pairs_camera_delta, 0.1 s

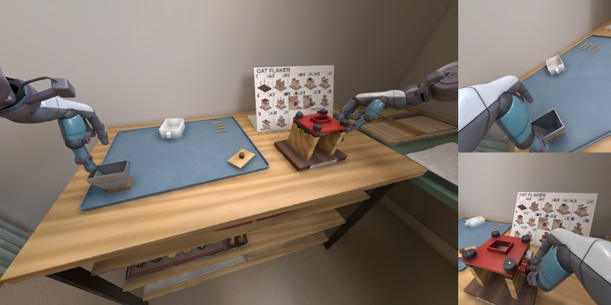R 432 -100 574, -52 74 43, -30 -63 72, 7, tips 22 39 153, 24 78 154, 9 56 79. L -353 -5 408, 0 78 62, 30 59 -75, 64, tips 22 -1 153, 21 -115 155, 8 -54 93. Camera 400, 0 -78 -62

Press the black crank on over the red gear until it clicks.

R: position x=-2 y=+1 z=+1 grip=-7 thumb thumb_x=+2 thumb_y=+14 thumb_z=-4 index index_x=+2 index_y=-13 index_z=-4 middle middle_x=+0 middle_y=+0 middle_z=+0 | L: position x=+0 y=+0 z=+0 grip=+1 thumb thumb_x=+0 thumb_y=+0 thumb_z=+0 index index_x=+0 index_y=+0 index_z=+0 middle middle_x=+0 middle_y=+0 middle_z=+0
